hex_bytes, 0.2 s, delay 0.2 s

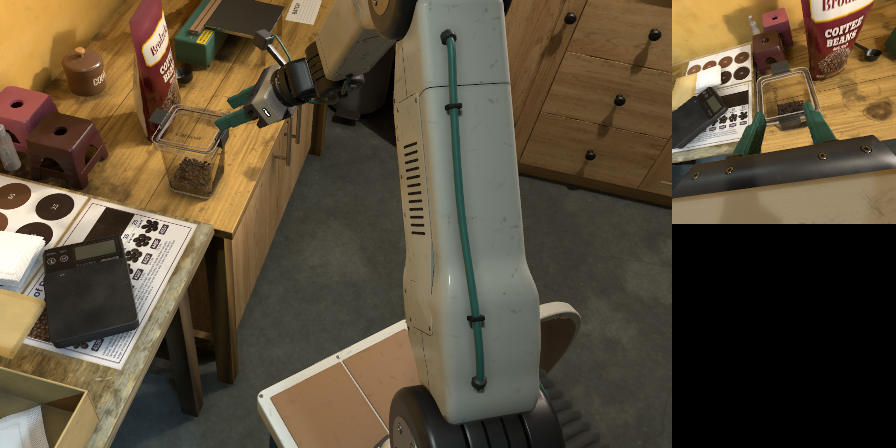R -120 710 867, -77 62 18, 23 0 97, 53. Camera 1583, 7 75 66, 100 -9 0

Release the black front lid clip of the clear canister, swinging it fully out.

800800800800800800850
